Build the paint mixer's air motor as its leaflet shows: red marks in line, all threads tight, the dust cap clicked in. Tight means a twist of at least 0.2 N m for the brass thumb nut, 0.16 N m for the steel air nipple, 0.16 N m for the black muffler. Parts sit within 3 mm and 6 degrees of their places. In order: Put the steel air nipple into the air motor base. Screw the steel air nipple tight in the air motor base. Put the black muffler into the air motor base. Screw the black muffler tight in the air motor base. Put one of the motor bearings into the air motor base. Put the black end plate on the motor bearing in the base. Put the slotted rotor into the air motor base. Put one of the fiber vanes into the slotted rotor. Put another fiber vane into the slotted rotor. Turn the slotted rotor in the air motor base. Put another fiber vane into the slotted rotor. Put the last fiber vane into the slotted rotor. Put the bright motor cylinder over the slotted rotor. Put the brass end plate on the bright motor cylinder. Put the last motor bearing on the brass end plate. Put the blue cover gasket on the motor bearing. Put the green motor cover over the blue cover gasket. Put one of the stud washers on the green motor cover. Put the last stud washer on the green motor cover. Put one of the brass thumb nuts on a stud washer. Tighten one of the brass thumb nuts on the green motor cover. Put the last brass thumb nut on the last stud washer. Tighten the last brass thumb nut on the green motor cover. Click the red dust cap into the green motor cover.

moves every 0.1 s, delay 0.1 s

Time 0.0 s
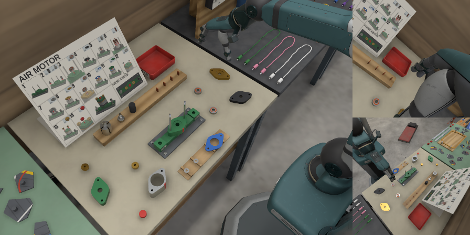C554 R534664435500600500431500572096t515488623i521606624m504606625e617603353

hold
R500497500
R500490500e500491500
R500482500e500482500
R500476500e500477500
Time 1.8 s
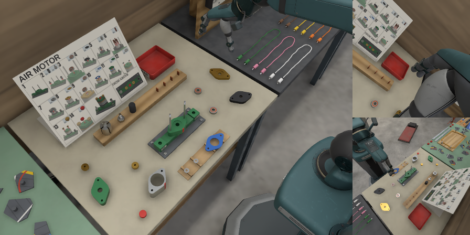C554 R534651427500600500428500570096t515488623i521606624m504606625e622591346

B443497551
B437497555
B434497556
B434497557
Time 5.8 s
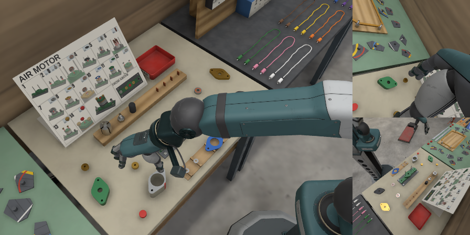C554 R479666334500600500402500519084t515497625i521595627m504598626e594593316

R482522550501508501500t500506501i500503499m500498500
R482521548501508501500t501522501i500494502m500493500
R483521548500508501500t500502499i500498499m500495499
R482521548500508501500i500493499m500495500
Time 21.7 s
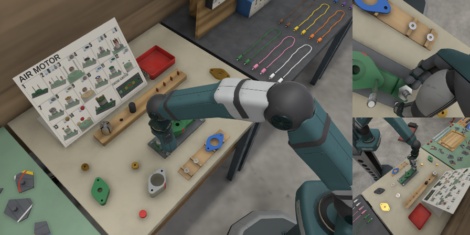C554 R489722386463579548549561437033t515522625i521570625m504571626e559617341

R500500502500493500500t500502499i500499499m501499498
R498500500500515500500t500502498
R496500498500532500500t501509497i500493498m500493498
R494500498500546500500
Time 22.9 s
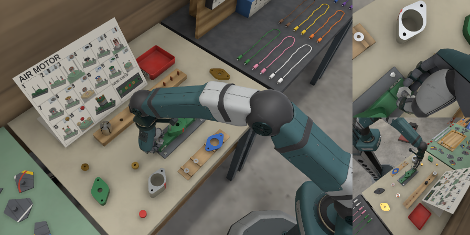C554 R487722385540580545448560440022t516530624i522566625m504569626e551627344

R498502511500559500500
R500501511500560500500
R502501510500560500500t499507498i499493498m500493498
R504502510500559500500
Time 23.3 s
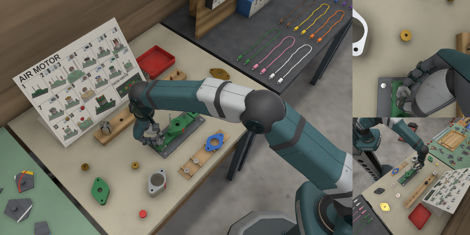C554 R486723386561580501420561499022t517529624i522566625m504567626e550632349

R506502509500559500500t499509497i499492498
R508502507500559500500t498511497
R509502506500558500500
R509501504499552500500t498514497i499492498
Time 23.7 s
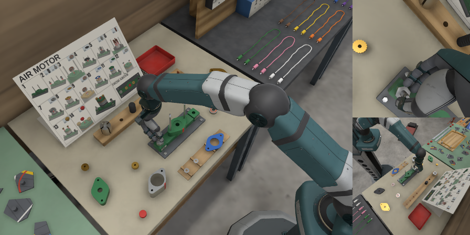C554 R487723387541580456445560558021t518529624i522565625m504566625e553630352

R508501503499543499500
R506501502499526499500t498516495i499491497m501494498
hold
Rt498518494i499489497
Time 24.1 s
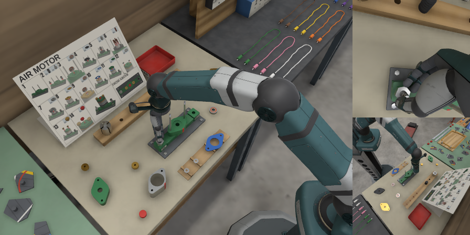C554 R488723388509580441486560579020t518529624i522564625m504565625e557625352

hold
Rt499515496i499492498m500495499
R502501500t499505499i500497499m500498500
R501500500500498500500t500499500i500501500m500501500
R499500500500484499500t500497500i500504500m500504500
R497499499500468499500t500495500i500506500m500506500
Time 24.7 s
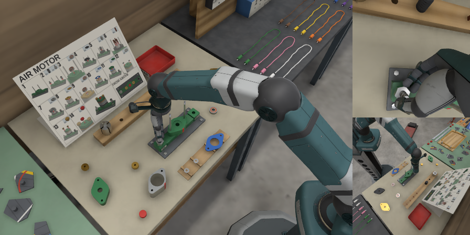C554 R488723388510580441485560579022t518527625i522565625m504565626e557625352

R494500497500454499500t498490500i499511500m500510500
R494500494500446500500t498492500
R495501493500443500500t498495500i499505500
R496500493500442500500
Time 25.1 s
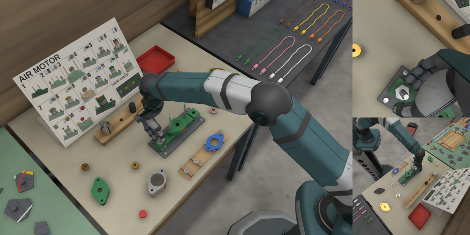C554 R487723387545580460440560553041t517519625i521575625m504575626e553629352

R497500493500442500500t499500500
R498500493500442500500
R501500492500442500500
R503499493500442500500
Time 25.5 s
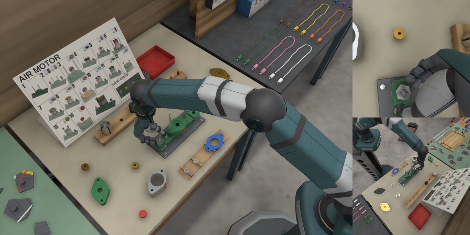C554 R487723386560580506421560492042t516518624i521575625m504576626e550631349

R503499493500441500500
R504500494500442499500
R506500495500442500500
R508499497500442500500
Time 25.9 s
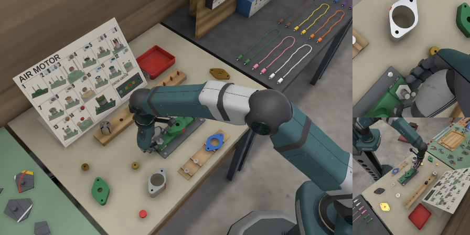C554 R487723385536580548452560436042t515518625i521575625m504576626e551627345

R508499499500442500500
R508500500500442499500
R507501501500442499500
R507501503500443500500t500506500i500495500m500494500
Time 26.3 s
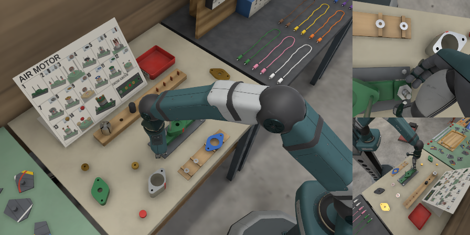C554 R489723385489580559515560422042t515518625i521575625m504576626e555621342

R506501504500448500500t500512500i500489500m500488500
R504501504500457500500t500512500i500489500m500487500
R502501502500474499500t500505500i500495501m500498500
R500500502500493500500t500502498i500500499m501499498
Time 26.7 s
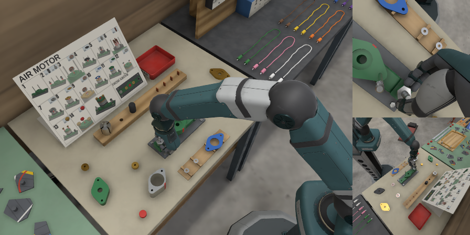C554 R489723385454580539561560448024t516528625i521567626m503568627e559617341

R497500500500515500500t500502498
R495500498500532500500t500508498i500494498m501493498
R494500497500546500500t500507499i500494499m500493499
R492500497500554500500
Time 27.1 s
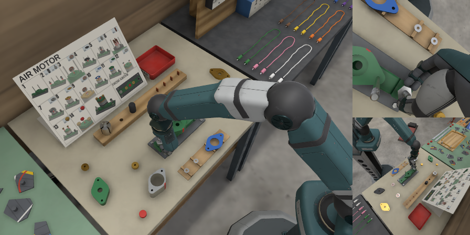C554 R489723385466580549546560434024t515529623i521567625m504570626e558617342

R491500499500558501500
R491501501501559501500t500507498i499494499m500492498
R491501503501560501500t500508498
R491501505500560501500t500509498i499493499m500492498
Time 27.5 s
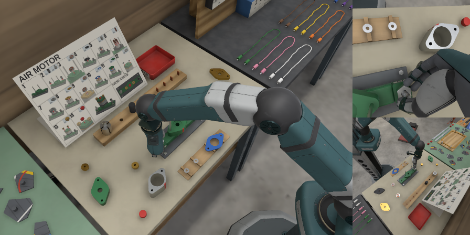C554 R488723385513580559485560422023t516530624i522566625m504569626e554622342

R492501507500560501500t500510498i499492498
R494501509500559501500t500512497m501492498
R496501510500559500500t500513496i499491497
R497501510500559500500
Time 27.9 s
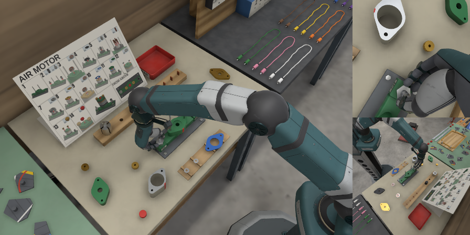C554 R487723385555580525428560466022t517530624i521566625m504568626e550630347

R499501510500559500500t499514496i499489497m500492497
R502500510500560500500t498516495m500492497
R503500510500560500500
R505501509500559500500t498518494i499488496
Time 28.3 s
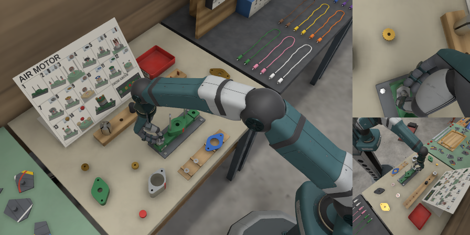C554 R487723387555580476427560531021t518530624i521566625m504566626e551632351

R506501508500559500500
R507501506500558500500t498520493i499487496m501492498
R507501505500552500500
R506500503499543499500t498523492i499486496
